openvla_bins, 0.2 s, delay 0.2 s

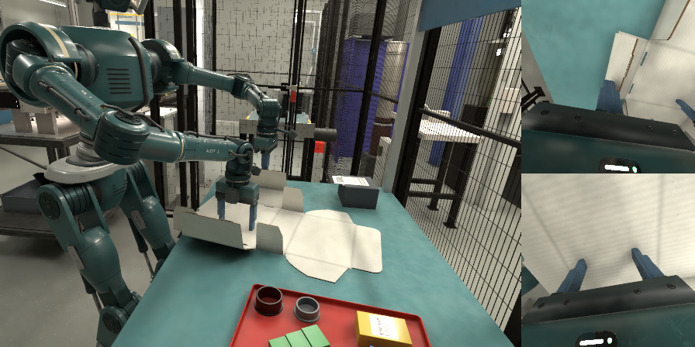R -68 138 878, -5 94 34, 94 16 -30, 81. L 15 -10 1061, -5 94 35, -33 31 -89, 0. Base. Camera 442, 5 -94 -34

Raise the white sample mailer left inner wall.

128 128 128 128 128 128 189 119 145 107 128 128 128 3 128 128 128
